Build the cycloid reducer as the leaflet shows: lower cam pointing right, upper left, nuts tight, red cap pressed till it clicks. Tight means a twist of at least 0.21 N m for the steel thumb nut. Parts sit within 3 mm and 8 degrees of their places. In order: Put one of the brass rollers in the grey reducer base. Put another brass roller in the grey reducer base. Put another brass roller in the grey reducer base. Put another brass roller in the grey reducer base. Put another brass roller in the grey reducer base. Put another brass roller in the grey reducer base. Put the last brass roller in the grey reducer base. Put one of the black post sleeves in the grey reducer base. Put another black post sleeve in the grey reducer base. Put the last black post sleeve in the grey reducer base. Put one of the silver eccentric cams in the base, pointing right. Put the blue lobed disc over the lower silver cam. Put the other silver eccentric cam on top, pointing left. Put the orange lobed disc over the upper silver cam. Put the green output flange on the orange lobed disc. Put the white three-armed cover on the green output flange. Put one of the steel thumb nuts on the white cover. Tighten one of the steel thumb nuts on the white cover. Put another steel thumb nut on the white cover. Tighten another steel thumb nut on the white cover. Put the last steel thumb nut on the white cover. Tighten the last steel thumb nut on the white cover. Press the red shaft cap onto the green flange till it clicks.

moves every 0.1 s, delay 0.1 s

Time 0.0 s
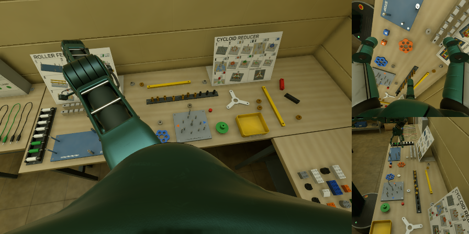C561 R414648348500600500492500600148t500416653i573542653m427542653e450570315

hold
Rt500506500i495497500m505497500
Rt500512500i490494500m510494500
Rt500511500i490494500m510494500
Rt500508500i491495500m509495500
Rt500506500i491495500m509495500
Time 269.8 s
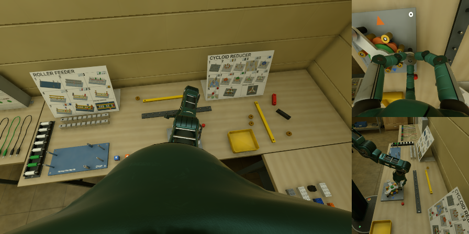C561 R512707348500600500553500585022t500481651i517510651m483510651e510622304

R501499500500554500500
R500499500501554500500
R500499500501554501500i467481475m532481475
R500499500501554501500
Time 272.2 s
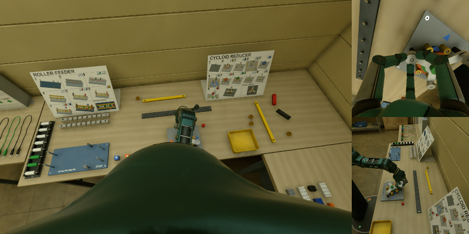C561 R512707348500600501511501401022t500483651i520511652m484509651e504644265

Rt500499500i501500500m499501500
Rt500499499i501501499m499500499
Rt500499499i502501500m499501499
hold
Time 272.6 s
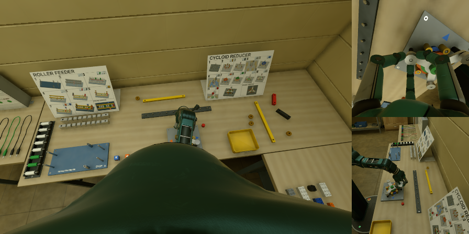C561 R512707348500600501510501400028t500479651i521512652m481511652e503644265

hold
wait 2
R501493500
R503482500500499500500
R517479504500495500500
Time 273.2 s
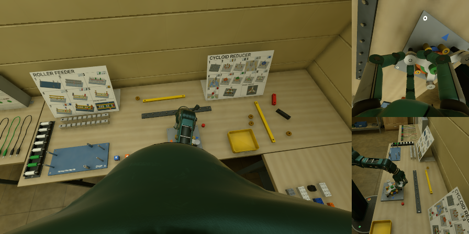C561 R512706348500600500510500400030t500478651i522513653m481511651e504644265

R536484509500490500500t500496502i499500500m498501502
R551491513499486500500t500497502
R557498514499485500500m498501501
R554508513500485500500
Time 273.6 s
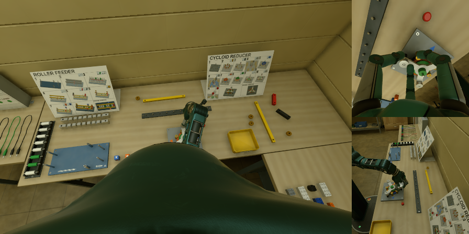C561 R526699351500600500522500403032t500476652i522512653m479512653e509642272

R546519511500485500500
R532523507500488500500
R516521504501492500500
R505515501501495499500
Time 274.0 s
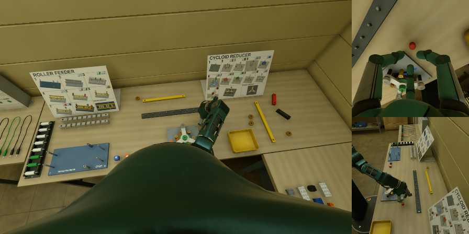C561 R544706356499600499542500409033t500476652i521512653m478512653e521634283

R501508500
R500503500
hold
hold
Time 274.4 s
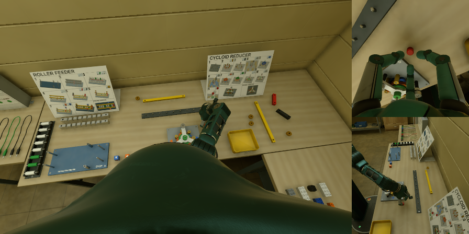C561 R546710356500600500546500411033t500476652i521512653m478512653e523633285

R499512500
R498524499t500503500i497499500m503499500
R498527499t500505500i496497500m504497500
R500522500t500505500i495497500
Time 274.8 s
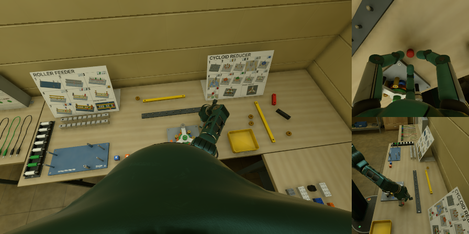C561 R546715356500600500546500411032t500476652i521512653m479512653e524631287

R500512500t500505500i495497500m505497500
Rt500505500i495497500m505497500
R500500500t500505500i495497500m505497500
Rt500505497i493496496m507496496
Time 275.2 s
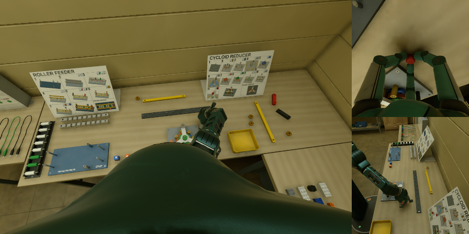C561 R545721356500600500546500411020t500482653i516509653m484509653e526628291

Rt500516491i479488486m521488486
R500500500t500526484i468481474m532481474
R500496500t500528482i466480471m535480471
R500489500
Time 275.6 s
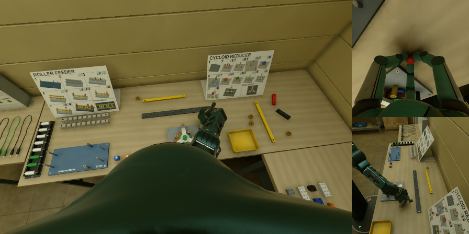C561 R546721356500600500546500411015t500484652i513508652m485508652e526628291

R498478498
R493469494
R484466486
R475467479
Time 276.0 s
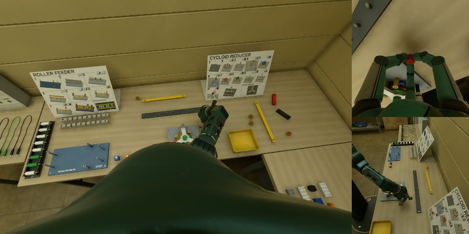C561 R544713355500600501546500411015t500485651i513508652m485508652e522634284

R466472471
R459479466
R456487463
R456492463
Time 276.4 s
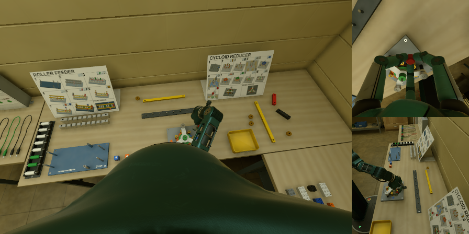C561 R531701344501600501546500411015t500485651i513508652m485508652e511642268

R464496469
R475499479
R486500489499500501500
R493501495
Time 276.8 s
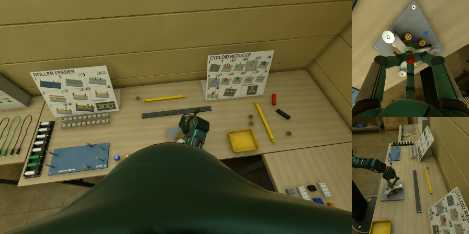C561 R517698331501600501546500411015t500485651i513508652m485508652e503646253

R497501498
hold
hold
hold
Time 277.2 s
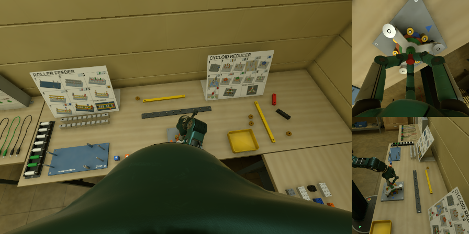C561 R514698329500600500546500411015t500485651i513508652m485508652e502646251

hold
R500504499
R500508499
R500510499
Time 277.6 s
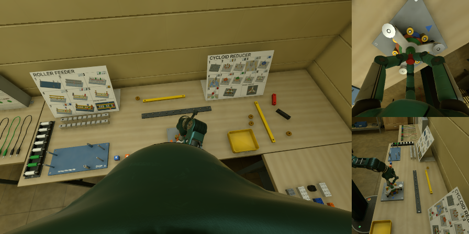C561 R514699329500600500546500411015t500485651i513508652m485508652e502646251

R500508500
hold
R500502499
hold
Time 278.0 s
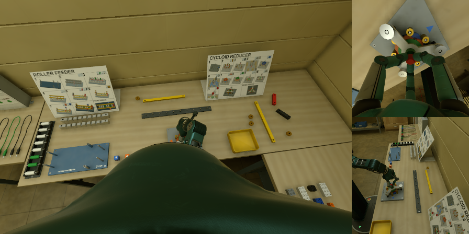C561 R515702329500600500546500411015t500485651i513508651m485508652e502646251

hold
R500502499
R500504499
R500506499
R500506499
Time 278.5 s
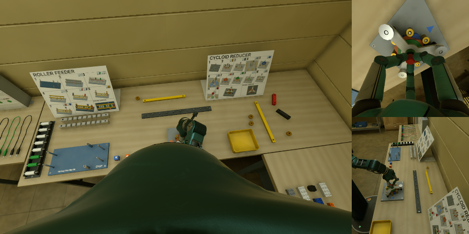C561 R515703329500600500546500411015t500485651i513508651m485508652e502646251

R500507499i466482473m535480471
R500508499
hold
hold
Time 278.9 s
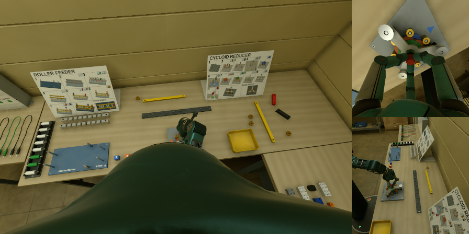C561 R515704330500600501546501411015t500485651i513508651m485508651e502646252

R500505499
R500502499
R500500499
R500498499
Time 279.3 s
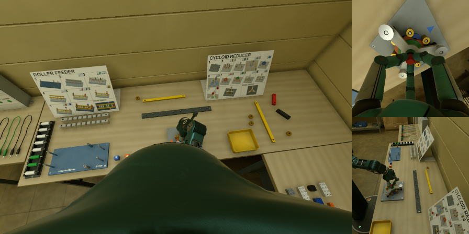C561 R515703330500600500546500411015t500485651i513508651m486508652e502646251

hold
R500498499t500526483i466482472
Ri466482472
Ri466482472
Rt500521488i473486481m528484480
R500499499t500507497i490495495m510494495
R500500499t500499500i501500500m499500500
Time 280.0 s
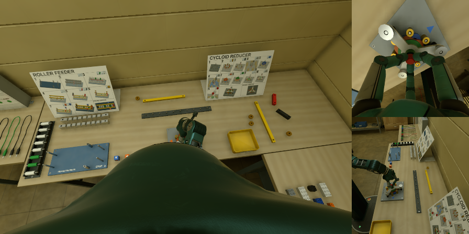C561 R515703329500600500546500411015t500485651i513508652m486508652e502646251

Rt500499500
Rt500499500i501501500m499501500
Rt500499499i501501499m498501499
Rt500497499i503502499m497502499
